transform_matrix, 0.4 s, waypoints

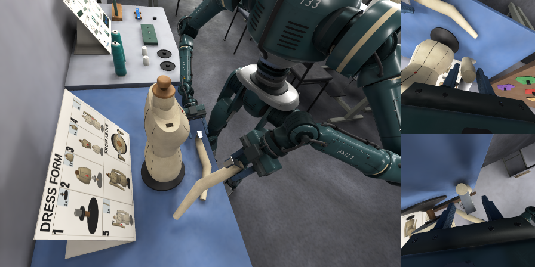R 300 -35 59, 30 89 -35, -90 39 21, 62. L 402 204 233, 45 -25 -86, 30 94 -12, 40. Base. Camera 691 291 704, -48 -39 -78, -76 63 16
right matrix: -0.319 -0.899 0.300 0.300 -0.256 0.387 0.886 -0.035 -0.913 0.206 -0.353 0.059; gripper: 0.062
left matrix: -0.841 0.305 0.447 0.402 0.208 0.945 -0.254 0.204 -0.500 -0.120 -0.858 0.233; gripper: 0.040
base: 0.000 0.000 0.000

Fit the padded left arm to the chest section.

left matrix: -0.983 0.173 0.060 0.363 0.169 0.983 -0.074 0.136 -0.072 -0.063 -0.995 0.328; gripper: 0.030
